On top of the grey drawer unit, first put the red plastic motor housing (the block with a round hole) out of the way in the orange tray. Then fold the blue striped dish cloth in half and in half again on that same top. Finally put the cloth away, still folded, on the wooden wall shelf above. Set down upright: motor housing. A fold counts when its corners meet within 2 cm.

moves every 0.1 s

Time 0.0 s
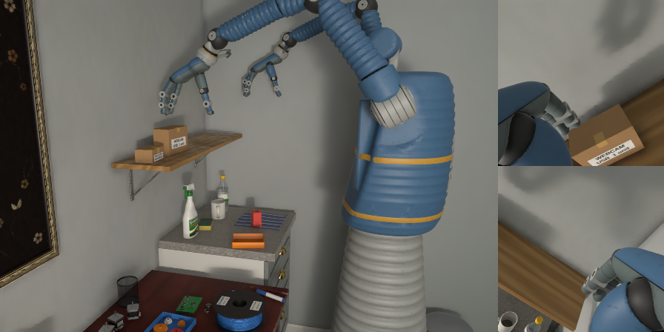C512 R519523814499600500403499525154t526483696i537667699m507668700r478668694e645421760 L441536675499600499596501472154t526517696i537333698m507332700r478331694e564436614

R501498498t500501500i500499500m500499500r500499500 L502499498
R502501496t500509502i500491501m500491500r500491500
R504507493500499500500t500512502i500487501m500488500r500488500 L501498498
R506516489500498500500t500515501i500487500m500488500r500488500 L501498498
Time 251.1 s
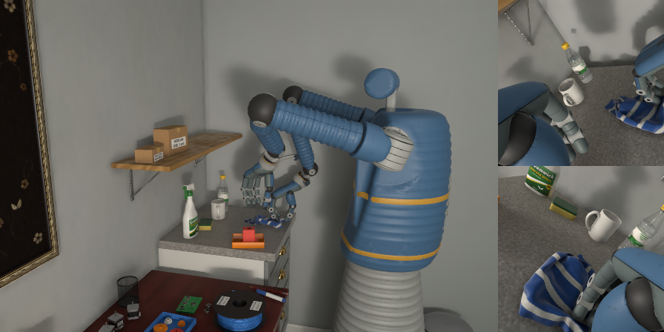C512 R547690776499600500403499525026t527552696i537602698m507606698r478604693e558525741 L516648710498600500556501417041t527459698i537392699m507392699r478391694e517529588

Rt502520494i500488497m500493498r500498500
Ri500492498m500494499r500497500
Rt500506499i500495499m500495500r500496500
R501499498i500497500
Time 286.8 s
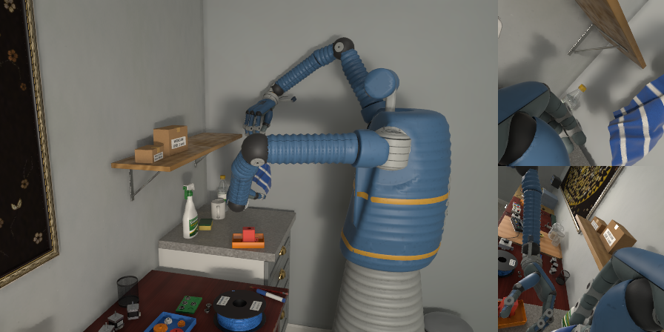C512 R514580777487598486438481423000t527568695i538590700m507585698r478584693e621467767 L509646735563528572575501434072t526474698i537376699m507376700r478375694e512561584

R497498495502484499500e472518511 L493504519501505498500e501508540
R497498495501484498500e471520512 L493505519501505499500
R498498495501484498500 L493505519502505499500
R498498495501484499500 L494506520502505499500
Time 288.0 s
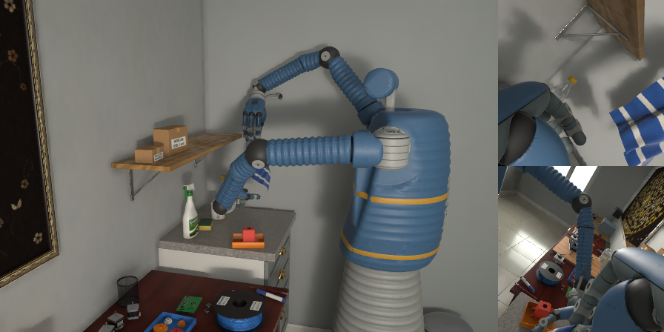C512 R512580774497599487476487404000t527568695i538590700m507585698r478584693e605477770 L504651749575522563564501423072t526474698i537376699m507376700r478375694e515570613

hold
hold
hold
hold
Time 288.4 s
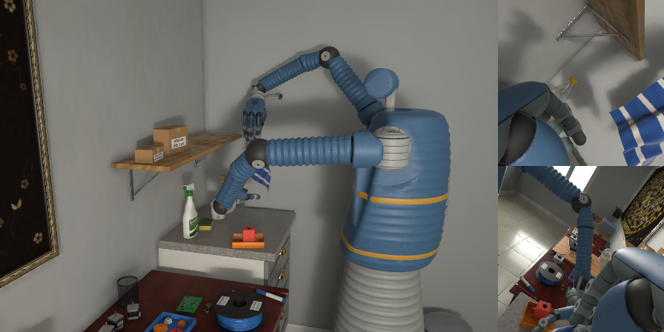C512 R512580774497599487475486404000t527568695i538590700m507585698r478584693e605477770 L504651749574522563565501424072t526474698i537376699m507376700r478375694e515570613

L500498498
hold
hold
hold
L501498498
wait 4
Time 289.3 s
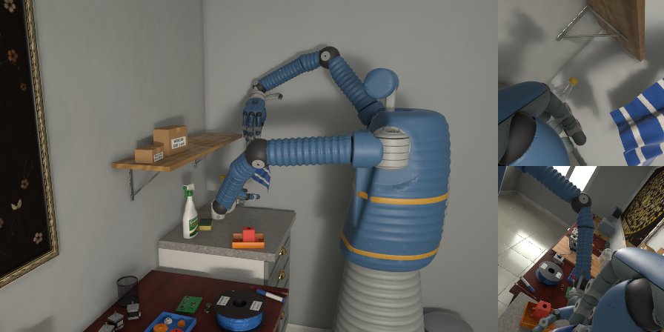C512 R512580774497599487475486404000t527568695i538590700m507585698r478584693e605477770 L503651749574522563565501424072t526474698i537376699m507376700r478375694e515570613

hold
hold
hold
hold
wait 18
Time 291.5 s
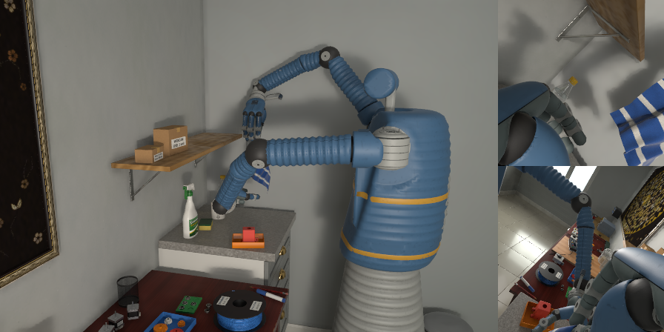C512 R512580774497599487475486404000t527568695i538590700m507585698r478584693e605477770 L503651749574522563565501424072t526474698i537376699m507376700r478375694e515570613

hold
hold
hold
hold
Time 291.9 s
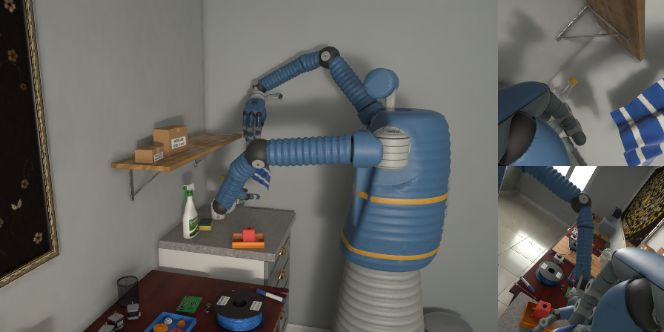C512 R512580774497599487475486404000t527568695i538590700m507585698r478584693e605477770 L503651749574522563565501424072t526474698i537376699m507376700r478375694e515570613

hold
hold
hold
hold
hold
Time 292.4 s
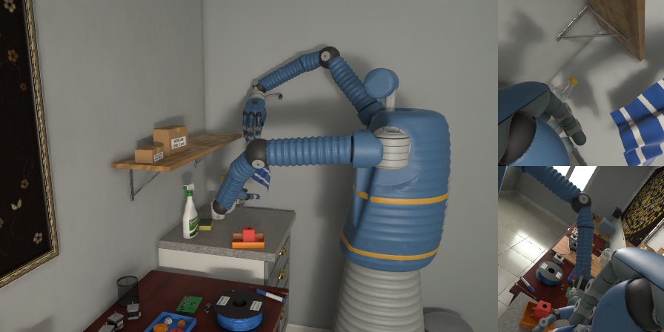C512 R512580774497599487475486404000t527568695i538590700m507585698r478584693e605477770 L503651749574522563565501424072t526474698i537376699m507376700r478375694e515570613

hold
hold
hold
hold
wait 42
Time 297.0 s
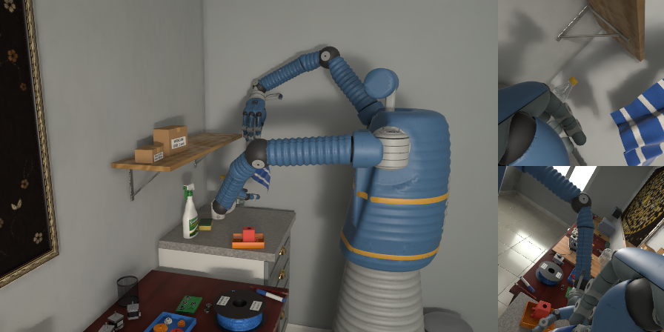C512 R512580774497599487475486404000t527568695i538590700m507585698r478584693e605477770 L503651749574522563565501424072t526474698i537376699m507376700r478375694e515570613

hold
hold
hold
hold
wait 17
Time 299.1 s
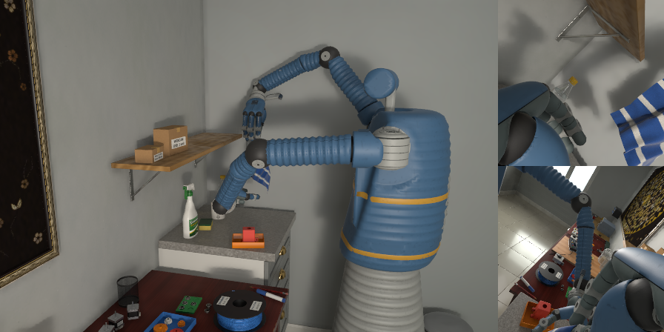C512 R512580774497599487475486404000t527568695i538590700m507585698r478584693e605477770 L503651749574522563565501424072t526474698i537376699m507376700r478375694e515570613

hold
hold
hold
hold
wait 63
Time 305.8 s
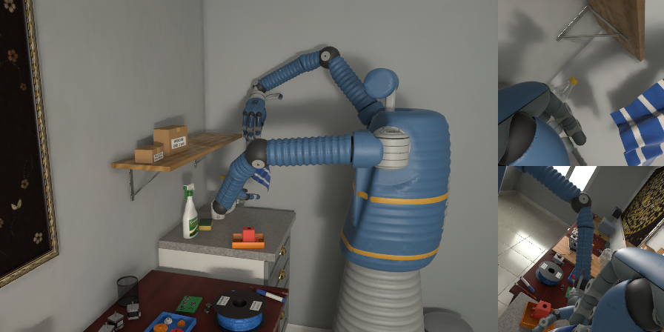C512 R512580774497599487475486404000t527568695i538590700m507585698r478584693e605477770 L503651749574522563565501424072t526474698i537376699m507376700r478375694e515570613

hold
hold
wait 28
R502498498500499500500 L500497498t500496500i500501500m500502500r500502500
R502498498500497500500 L499495498t500493500i500504500m500505500r500505500
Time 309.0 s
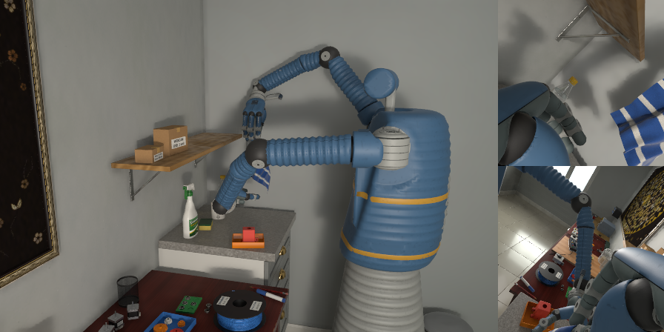C512 R512580774497599487475486404000t527568695i538590700m507585698r478584693e605477770 L503651749574522563565501424071t527473698i537376699m507377700r478376694e515570613

R503498498500495500500 L497492499r500505500
R503498498500494500500 L496490500t500496500i500504500m500505500r500505500
R504499498500493500500 L495488501i500504500r500504500
R504498497500492500500 L494487502i500504500
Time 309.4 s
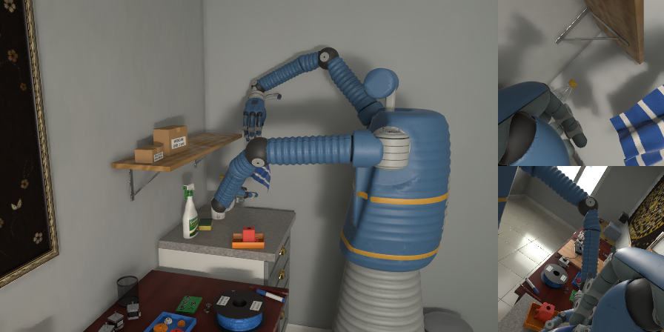C512 R512580774498599487482486403000t527568695i538590700m507585698r478584693e604479771 L502648750574522563565501424059t527467698i536381699m507383699r478382694e515568613

R505498497500491500500e479514498 L494486502t500499500i501500500
R505498497500490500500e477514495 L494486502501500500500t500494499i500502500m500502500
R504498497501490500500e477515495 L495486502t500499500i500501500m500501500
R504498496501490500500 L495485502t500496500i500503500m500502500
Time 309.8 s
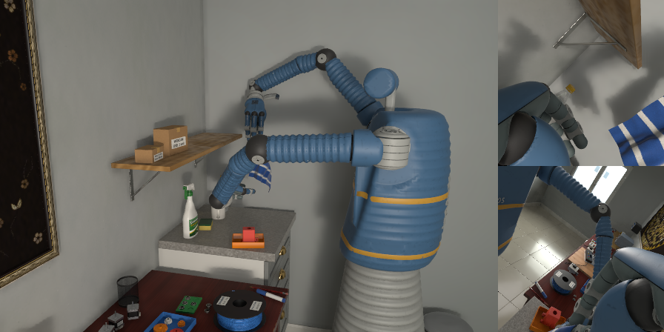C512 R514580774498599486491486401000t527568695i538590700m507585698r478584693e600480769 L500644751574522563564501424054t527464697i537383699m508385699r478383694e515566614

R504498497501491499500 L496485502t500503500i500500501m500499500
R504498498500491499500 L497484502t500502500e502501507
R504498498500491499500 L498485501e502501506
R504499497500490500500e482518505 L499484501i500500499e501501505
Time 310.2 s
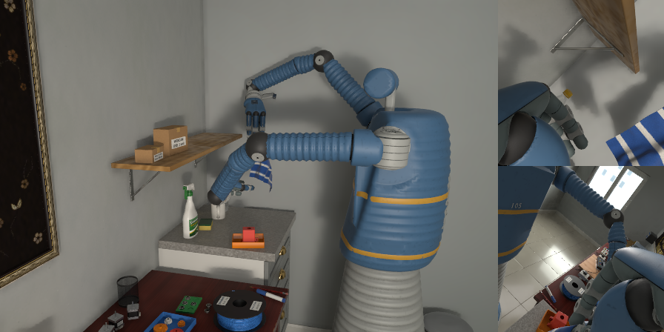C512 R515580773501599487504487401000t527568695i538590700m507585698r478584693e597482769 L498639752574522563564501423056t527466698i537384700m508384699r478383694e515564615

R505499497500490500500 L500484501
R505499496500491500500 L501485501
R505498497500491500500 L502485501
R504498497500491500500 L502484501
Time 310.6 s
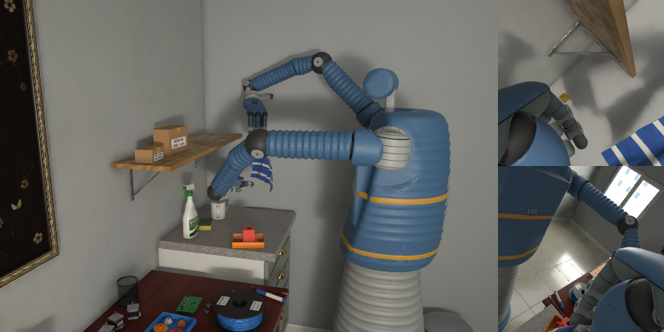C512 R516580773502599487515487402000t527568695i538589700m507585698r478584693e595484769 L497635753574522563565501424056t527466698i537384699m508384699r478383694e515560614

R504499497500490500500 L503485501
R503499497500490499500 L503484502
R503498497500491499500 L503484502
R504498497500491499500 L503484502
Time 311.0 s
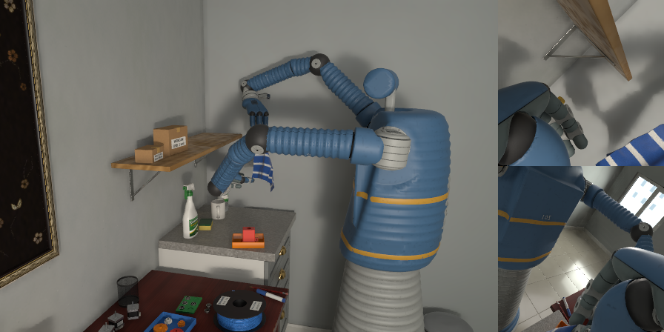C512 R517580772504599487527486405000t527568695i538589700m507585698r478584693e593486768 L498630754574522563565501424056t527466698i537384699m508384699r478383694e515557614

R505499497501491500500 L504484502
R505499497501490500500 L504484502
R504498497501491500500 L504486502e501502506
R504498497500492500500 L503488501
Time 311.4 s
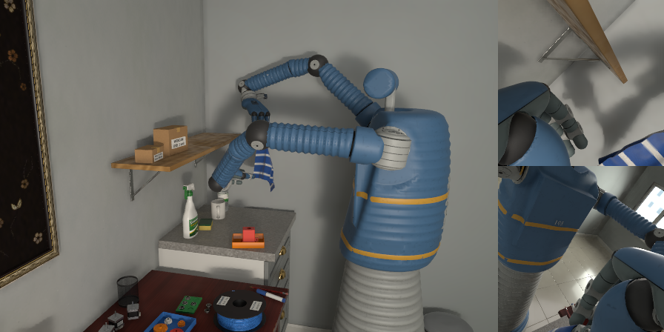C512 R518580772505599488537487408000t527568695i538589700m507585698r478584693e590487767 L499625755574522563565501424056t527466698i537384699m508384699r478383694e515553614

R503498497500494500500 L502490500
R503499498500496500500e485516498 L502492499
hold
hold
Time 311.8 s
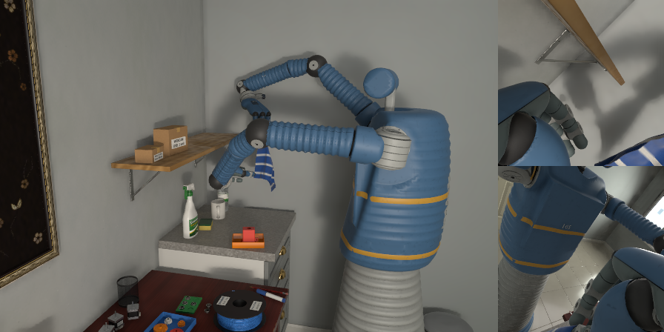C512 R519580772506599488543487411000t527568695i538589700m507585698r478584693e589488766 L499623756574522563565501424056t527466698i537384699m508384699r478383694e515552614

hold
hold
hold
hold
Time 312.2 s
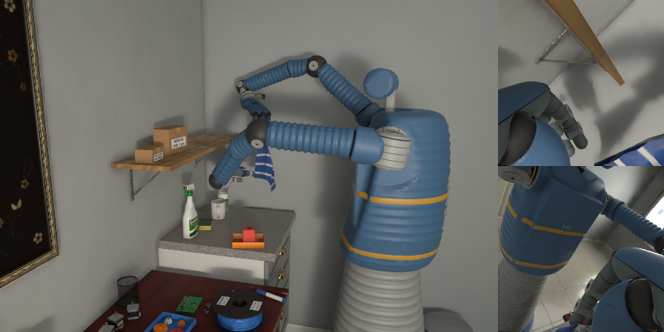C512 R519580772506599488543487411000t527568695i538589700m507585698r478584693e589488766 L499623756574522563564501424056t527466698i537384699m508384699r478383694e515552614

hold
L502498498
L503498498
hold
hold
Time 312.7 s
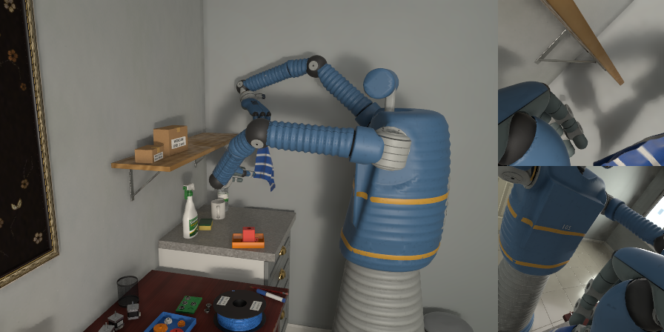C512 R519580772506599488543487410000t527568695i538589700m507585698r478584693e589488765 L500623756574522563564501424056t527466698i537384699m508384699r478383694e515551613

hold
hold
hold
hold
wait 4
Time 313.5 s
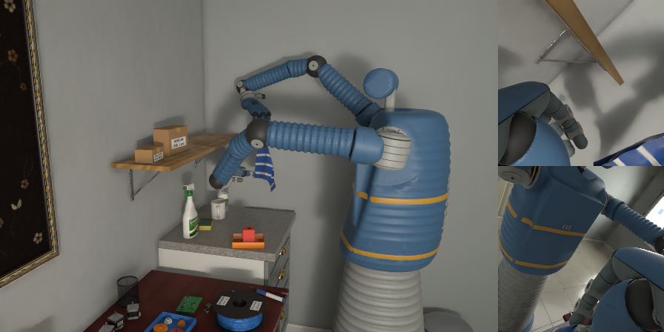C512 R519580772506599488543487410000t527568695i538589700m507585698r478584693e589488765 L500623756574522563564501424056t527466698i537384699m508384699r478383694e515551613

hold
hold
hold
hold
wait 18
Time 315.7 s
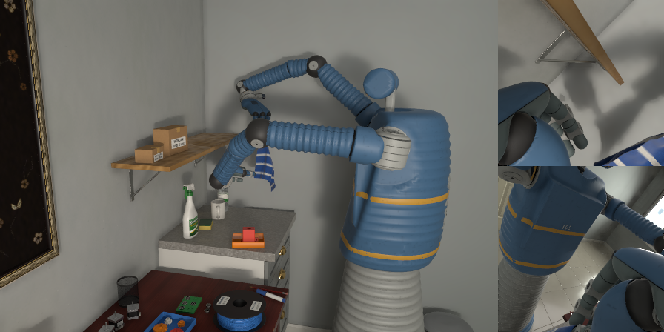C512 R519580772506599488543487410000t527568695i538589700m507585698r478584693e589488765 L500623756574522563564501424056t527466698i537384699m508384699r478383694e515551613

hold
hold
hold
hold
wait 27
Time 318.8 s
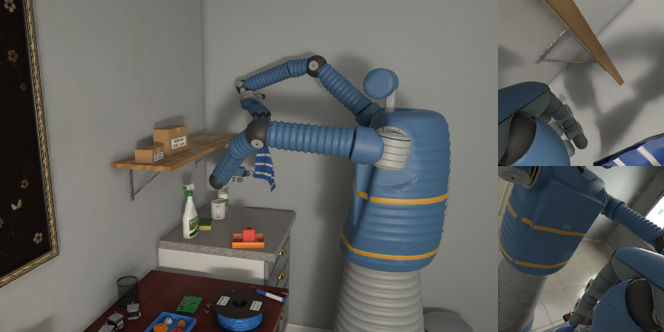C512 R519580772506599488543487410000t527568695i538589700m507585698r478584693e589488765 L500623756574522563564501424056t527466698i537384699m508384699r478383694e515551613

hold
hold
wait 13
L503499500t500496500i500503500m500505500r500505500
L505500502
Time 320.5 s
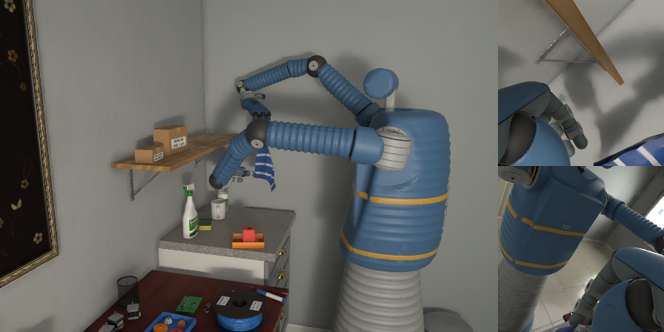C512 R519580772506599488543487410000t527568695i538589700m507585698r478584693e589488765 L500623756574522563564501424054t527465698i537385699m508385699r478385694e515551613

L509501505i500503500m500505500r500505500
L512502507t500497500i500503500m499504500r500504500
L514502510i500503500
L516503511t500497500i500503500m500502500
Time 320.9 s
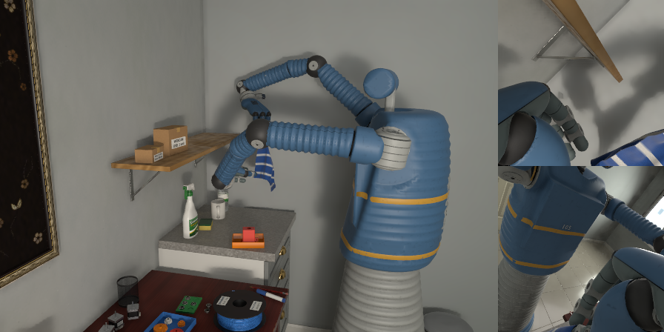C512 R519580772506599488543487410000t527568695i538589700m507585698r478584693e589488765 L503624759574522563564501423045t527461698i537389699m507391699r478391694e516552615

L516503512t500501500i500499500m501500500
L517504513t500497500i500501500m500502500
L517504513t499498500i500502500m500501500
L517503512t500497500i500501500e503512513
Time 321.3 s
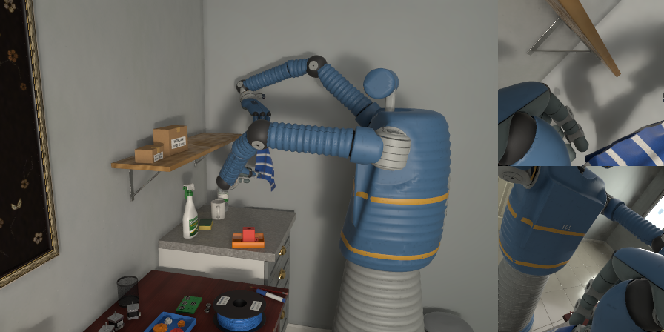C512 R519580772506599488543487410000t527568695i538589700m507585698r478584693e589488765 L508626764575522563564501423041t527458698i537391699m507393699r478391694e516553618

L516502511t500491498i500504499m500502499e502513511
L514501509t500499500i500499500m500499500
L511501507t500503501i500501501
L508500504
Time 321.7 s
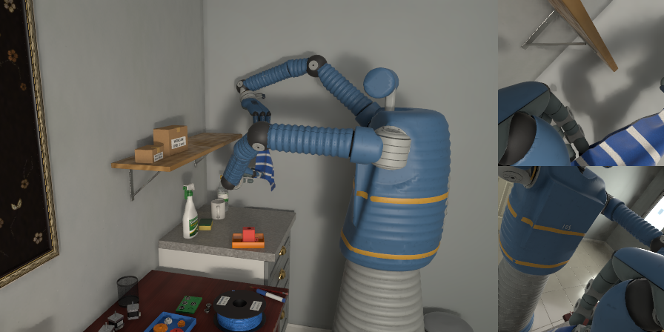C512 R519580772506599488543487410000t527568695i538589700m507585698r478584693e589488765 L513627768575522563564501423038t527456697i537391699m507392699r478391694e517555619

L506500502
Lt500501500
hold
hold
